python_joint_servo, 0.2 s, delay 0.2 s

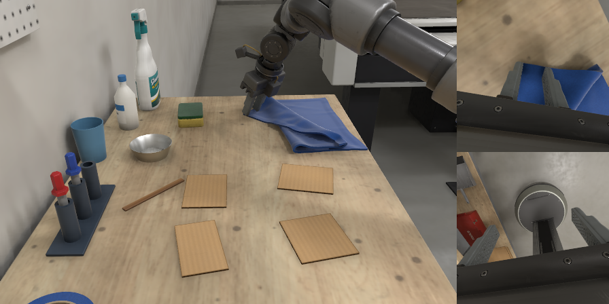R joints 157 -2 -123 109 -31 52 -150, 379 0 183, 0 0 -100, 0 -100 0, 110. L joints -52 132 25 72 -53 12 156, 605 643 18, 30 29 -91, 70 -71 0, 31. Torso joints 610. Camera -437 686 445, 88 2 -47, 1 -100 -2
right.servo_j([2.738, -0.031, -2.140, 1.907, -0.540, 0.911, -2.618])
right.gripper.move(0.110)
left.servo_j([-0.900, 2.304, 0.436, 1.258, -0.920, 0.204, 2.731])
left.gripper.move(0.031)
torso.move(0.610)

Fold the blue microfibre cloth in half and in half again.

right.servo_j([2.737, -0.034, -2.141, 1.902, -0.541, 0.914, -2.619])
left.servo_j([-0.927, 2.325, 0.444, 1.239, -0.915, 0.213, 2.742])
left.gripper.move(0.011)
